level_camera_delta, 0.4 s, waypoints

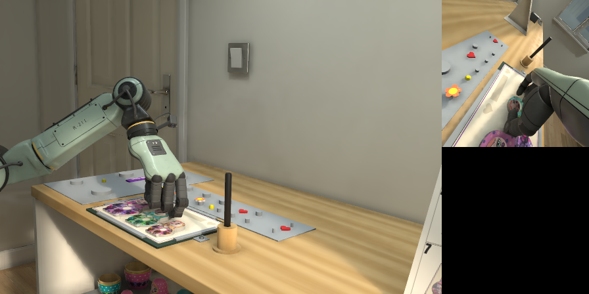R -112 324 986, -5 100 6, 59 8 -80, 25, tips 22 25 128, 22 87 131, 8 52 89, -13 49 79. Camera 1140, 0 18 98, 100 -3 0

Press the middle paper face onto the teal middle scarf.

R501503500500500500500t500500500i500500500m500500500r500500500
